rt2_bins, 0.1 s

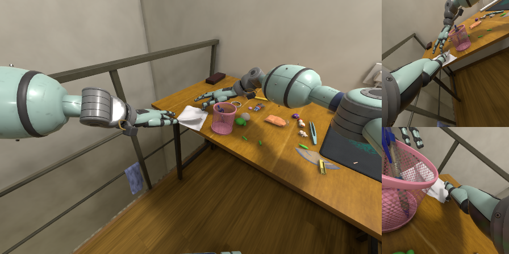R 710 -142 741, 7 16 -99, 40 90 17, 11, tips 55 104 74, 21 106 124, 4 153 102, -18 145 97. L 500 87 783, 9 -11 -99, -83 55 -13, 23, tips 55 -104 74, 24 -131 110, 5 -153 102, -18 -145 97. Camera 131 -4 1123, 78 -3 -63, -4 -100 0

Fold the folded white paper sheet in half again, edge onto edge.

0 128 128 128 128 128 128 228 128 128 128 128 127 128 128 128 128 128 128 128 119 120 123 124 127 132 193 128 128 128 128 128 128 128 128 128 128 128 128
